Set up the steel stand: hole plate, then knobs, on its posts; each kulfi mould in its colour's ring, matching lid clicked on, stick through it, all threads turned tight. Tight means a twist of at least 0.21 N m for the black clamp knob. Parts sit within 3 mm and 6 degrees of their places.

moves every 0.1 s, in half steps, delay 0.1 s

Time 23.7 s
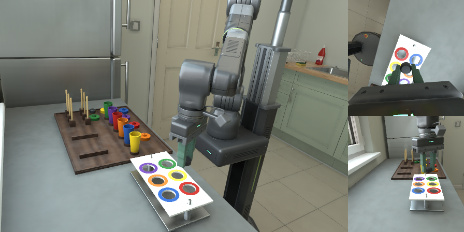C523 R517594390500600501445500416029e554493464

R520510444
R511514468
R504516488
R502508499
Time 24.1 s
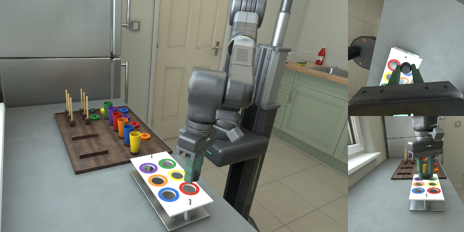C523 R520597381500600500444500417029e554497457

R501502502
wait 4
R500498504
R499498505
hold
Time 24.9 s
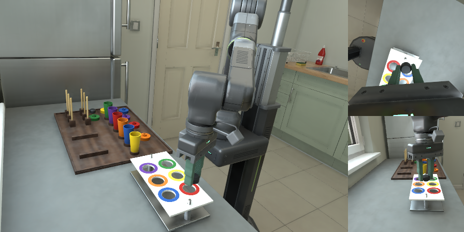C523 R520598381500600500444500417029e554497457

hold
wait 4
R502506503
R502516503
R502532503
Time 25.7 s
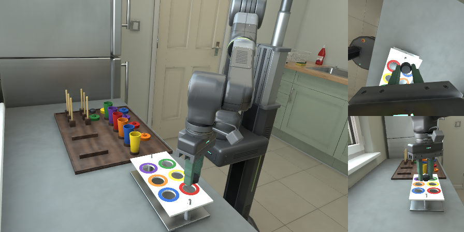C523 R520599382500600500444500417029e554497457

R499542503
R499544503
R499538503
R501526502500502500500
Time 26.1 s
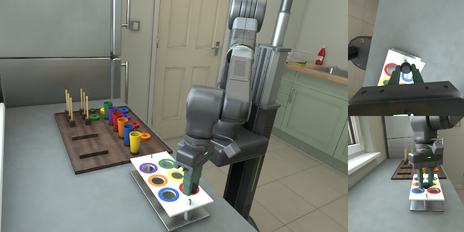C523 R520608382500600500444500417029e553500453

R502514503
hold
R499500503
hold
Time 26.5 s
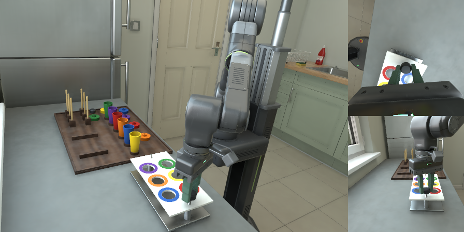C523 R520611382500600500443500418029e553501452

hold
hold
R502502503
R501506502
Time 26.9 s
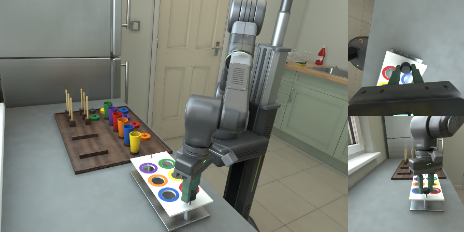C523 R520611382500600500443500418029e553501452

R501508502
R501508502
R500508504
R500508504
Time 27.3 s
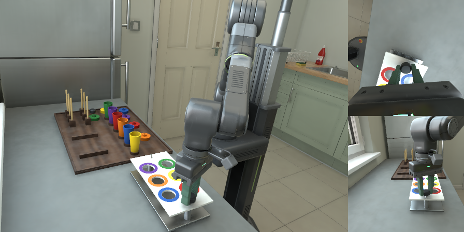C523 R520614382500600500443500417029e553502451

R499506503
R501498502
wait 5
R499498503500500500515
R499498503500498500509
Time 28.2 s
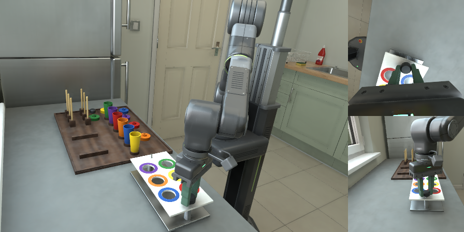C523 R520614382500600500444500417029e553502451

hold
hold
hold
hold
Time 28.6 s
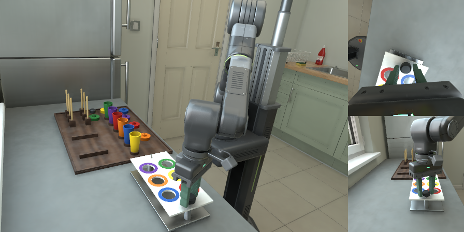C523 R520614382500600500444500417038e553502451

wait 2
R504498500
R506498499500496500500
R504498500500474500500
R502498503500448500500
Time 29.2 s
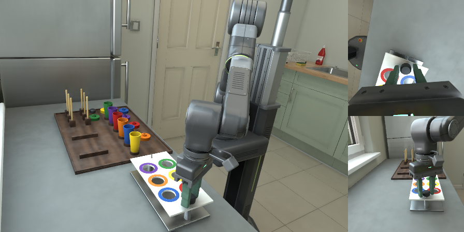C523 R521614381500600500451500413038e553502450

R500498504499422498500
R499498503499402498500
R501498502500394500500
R501498502500394500500
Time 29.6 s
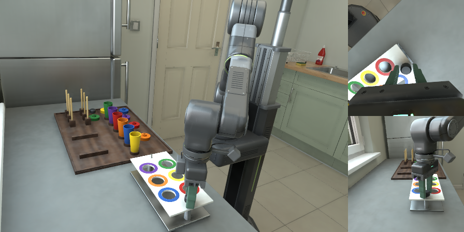C523 R521614381500600500516500401038e553502450

R501498502500394500500
R499498503498396501500
R502498503498412501500
R502498503500432500500
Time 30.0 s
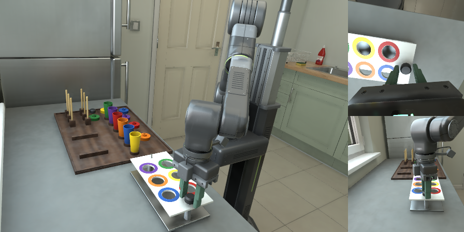C523 R521614381500600500579500438038e553502451

R501498502500462500500
R499498503500486500500
hold
R499498503500500500462
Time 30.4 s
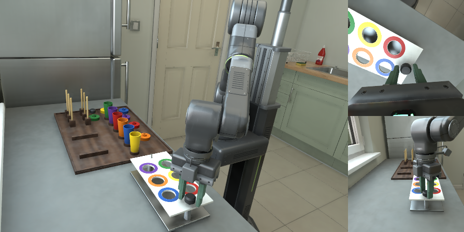C523 R521614381500600500588500453038e553502451

R501498502
hold
hold
hold
hold
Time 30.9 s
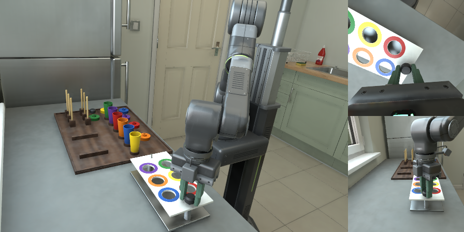C523 R521614381500600500588500453029e553502450

R501498502500508500500
R501498502500542500500
R501498502500580500500
R501498502500600500500
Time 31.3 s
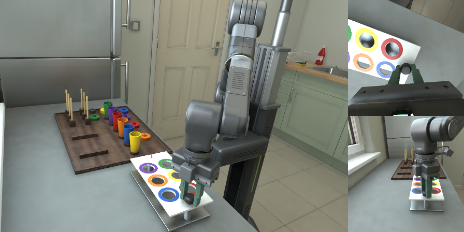C523 R521614381500600500570500429029e553502450

R501498502498608501500
R501498502498612501500
R501498502500612500500
R501498502500612500500
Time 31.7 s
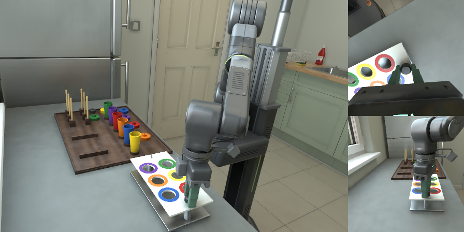C523 R521614381500600500495500400029e553502450

R501498502498612501500
R501498502500610500500
R501498502500610500500
R501498502498612501500
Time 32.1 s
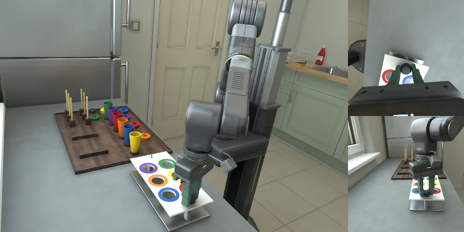C523 R521614382500600500423500436029e553502450

R501498502498612501500
R501498502500612500500
R501498502498612501500
R501498502498612501500
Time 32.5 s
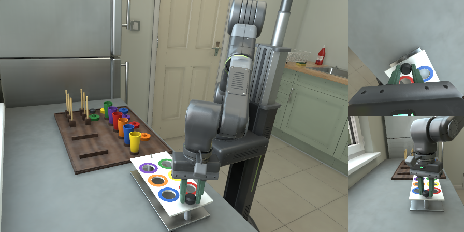C523 R521614382500600500401500515029e553502450

R501498502500612500500
R501498502500612500500
R501498502500612500500
R501498502500610500500
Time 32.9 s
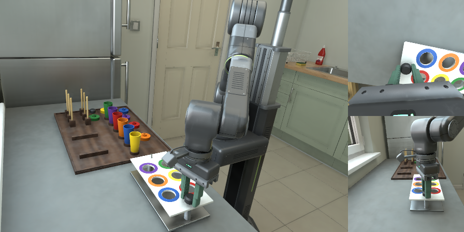C523 R521614381500600500445500583029e553502450

R501498502500610500500
R501498502500612500500
R499498503500612500500
R499498503500612500500
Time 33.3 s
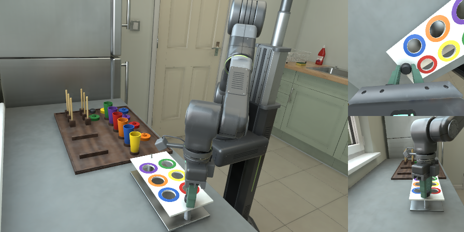C523 R521614381500600500524500597029e553502450

R499498503500612500500
R501498502500612500500
R501498502500610500500
R501498502500606500500
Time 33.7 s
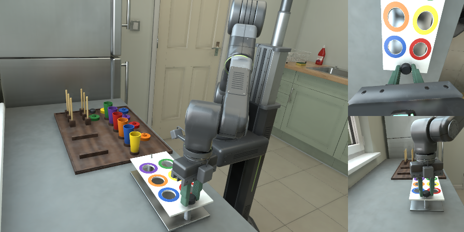C523 R521614381500600500588500547029e553502450

R501498502500596500514
R501498502500558500509
R501498502500520500500
hold
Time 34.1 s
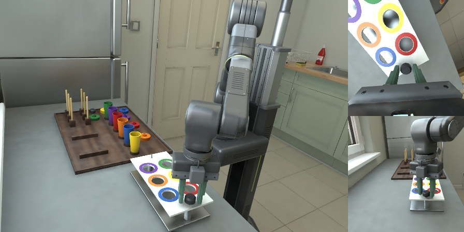C523 R521614381500600500600500503043e553502450

hold
R500498504500500500500
hold
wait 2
R501498502500458500500
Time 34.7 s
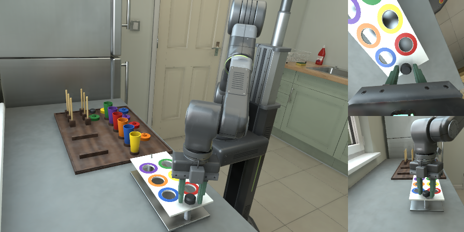C523 R521614381500600500600500503038e553502450

R501498502500416500500
R499498503500396500500
R499498503500392500500
R501498502500390500500
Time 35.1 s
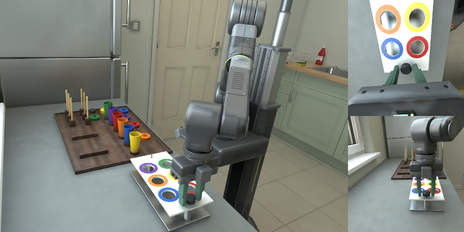C523 R521614381500600500574500568038e553502450

R501498502500388500500
R501498502500388500500
R500498504500388500500
R500500504500388500500
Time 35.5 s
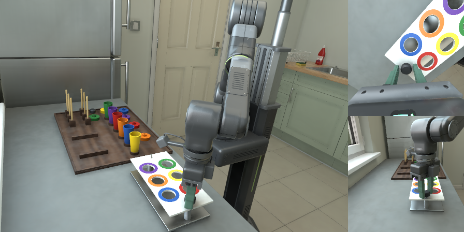C523 R521614381500600500499500600038e553502450

R501498502500390500500
R501498502500390500500
R501498502500388500500
R499498503500388500500
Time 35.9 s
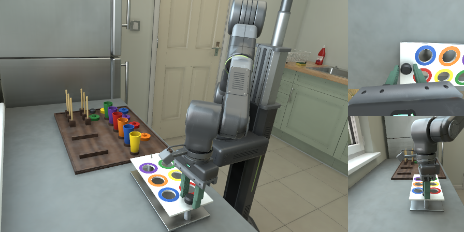C523 R521614381500600500425500566038e553502450

R499498503500388500500
R501498502500388500500
R501498502500390500500
R502498503500390500500
